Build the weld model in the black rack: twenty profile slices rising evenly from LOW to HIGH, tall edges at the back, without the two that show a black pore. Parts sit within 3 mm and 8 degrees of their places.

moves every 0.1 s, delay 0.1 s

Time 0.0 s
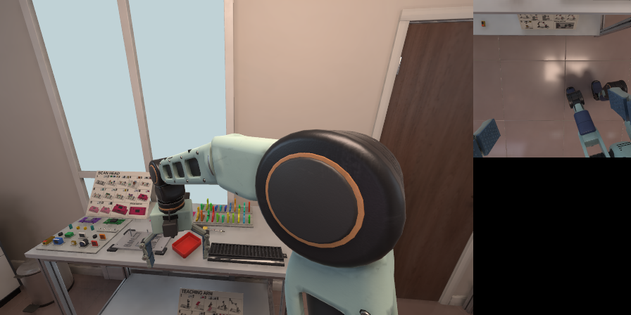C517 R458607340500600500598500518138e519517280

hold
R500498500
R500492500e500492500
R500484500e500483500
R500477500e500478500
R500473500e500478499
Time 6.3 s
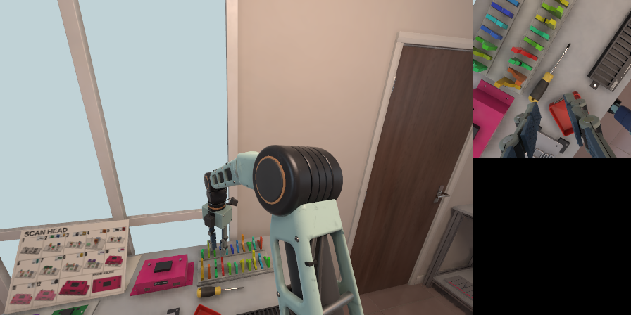C517 R483629373500600500582500443036e520525301

R500500500500500500500
hold
R500500501500501500500
R500502505500504500500
R501505511500507500500
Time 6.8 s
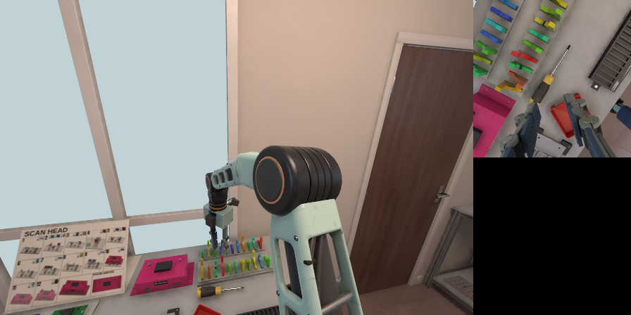C517 R483629374500600500580500441036e520525302

R503509518500512500500
R505513523500516500500
R505515525500517500500
R504515525501517500500
R503514525501517500500
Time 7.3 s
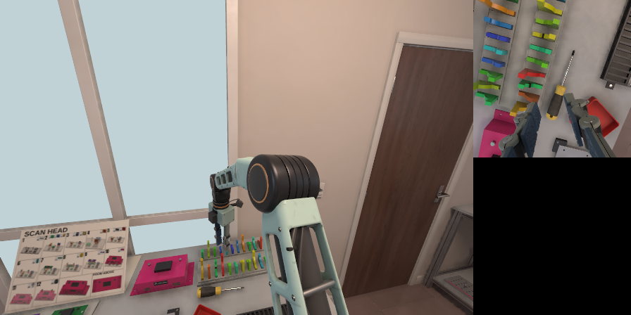C517 R485636386500600499561499421036e517532312

R503514525501517500500
R503514525500517500500
R503513524500517500500
R504513524501517500500
R504514524501516500500
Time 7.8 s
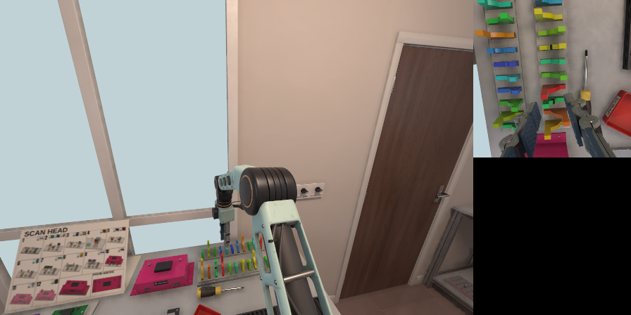C517 R487644400500600499531499405036e514542323

R503511520501513500500
R503508514501509500500
R502504506501505500500
hold
hold
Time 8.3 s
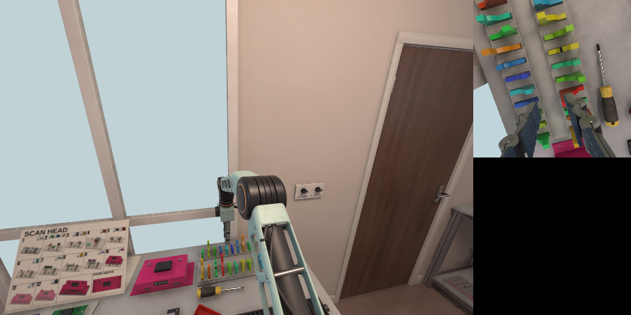C517 R488648407500600500517500401036e513547328

hold
hold
B503502500
B507506500
R499500501 B508506500
hold
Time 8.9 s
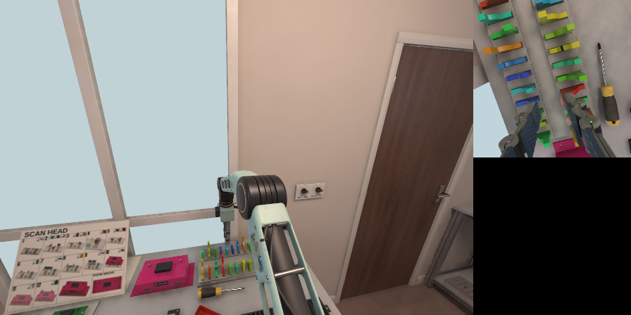C517 R488647407500600500517500401036e512547328

hold
hold
hold
hold
hold
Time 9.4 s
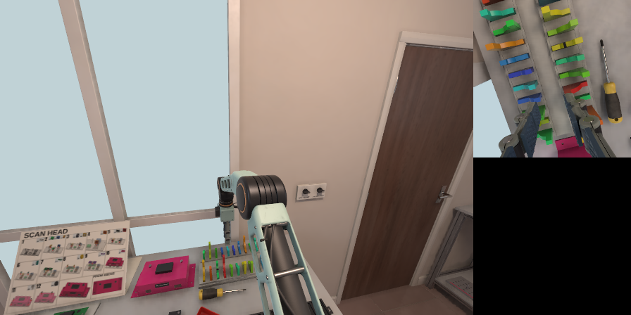C517 R488647407500600500517500401036e513547327

R502505502500500500490
R503510505
R506517508
R508521510
R508522511
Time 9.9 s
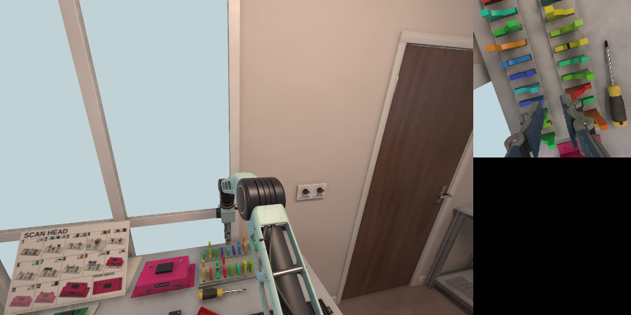C517 R490653409500600500517500401026e513551331

R508522510
R507523510
R507523511
R507524511
R507523510
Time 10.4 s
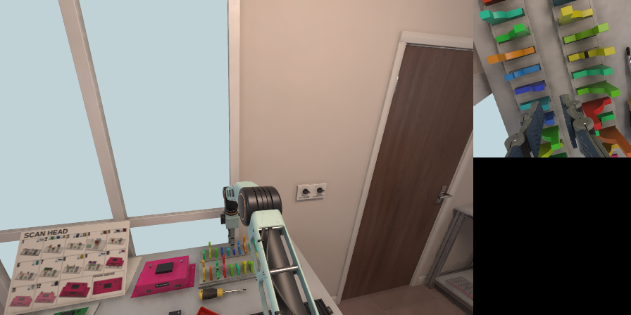C517 R494665415500600499517499401026e514561337

R506518508
R504512506
R502506504
hold
hold
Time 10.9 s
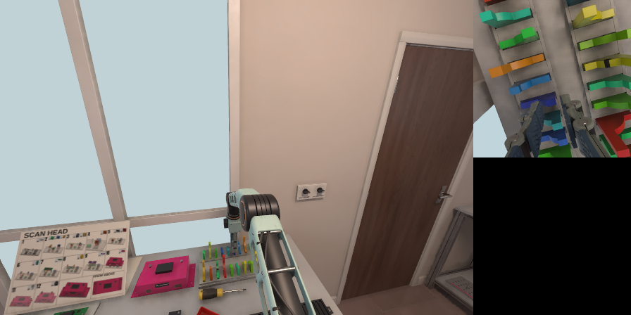C517 R497673418500600500517500401026e515566340

hold
hold
R499501500500500500495
R499503500
R499506500500499500500
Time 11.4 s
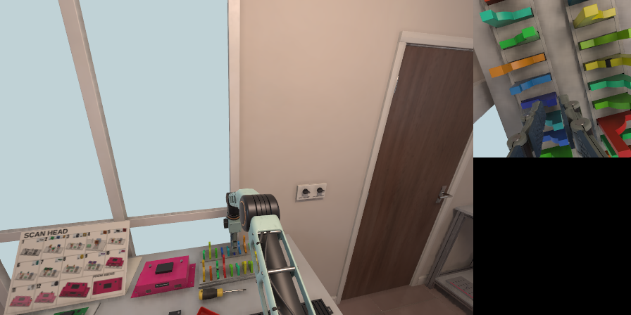C517 R496673418500600500517500401021e514566340

R499507500
R499506500
R500504500
R500503500
hold
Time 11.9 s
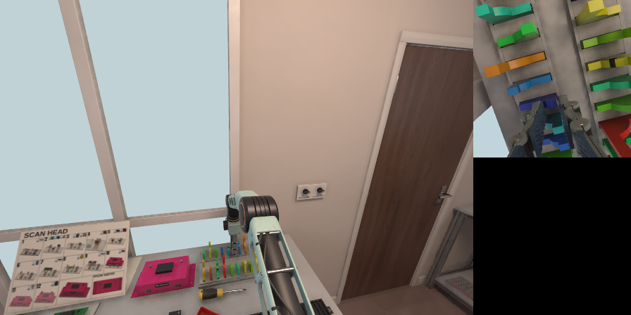C517 R496676418500600500518500402021e514568341

hold
hold
R500499499500500500488
R501500499
hold
hold
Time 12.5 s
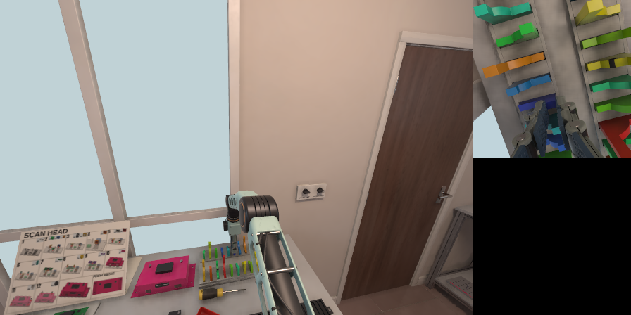C517 R496676418500600500518500402013e514567341

hold
R500501500500500500495
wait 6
R500499500
R500497500
R500493500
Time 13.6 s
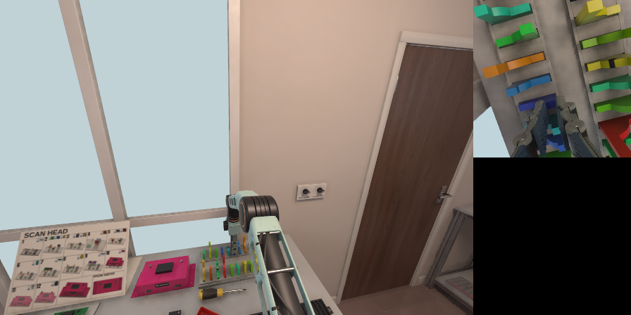C517 R496676418500600500518500402013e514567341

R499490500
R499487500
R500485500
R500484500
R500485500
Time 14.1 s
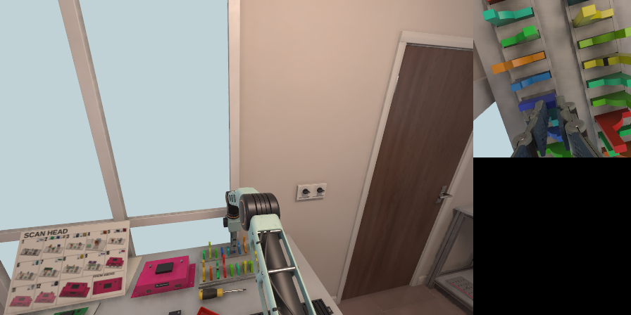C517 R496669418500600500518500402013e514563339

R500487500
R500491500
R500495500
hold
hold
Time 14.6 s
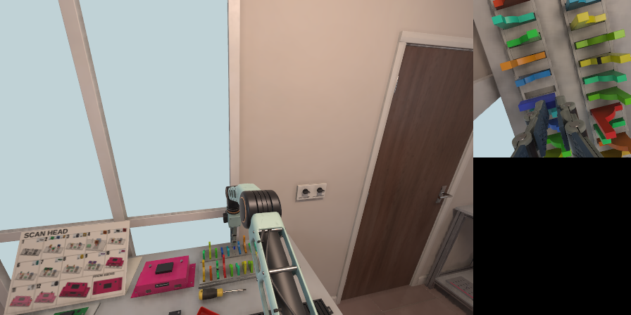C517 R496664418500600500518500402013e514562338

hold
R500494500
R501487499500498500500
R501480495500493500500
R502478490500488500500
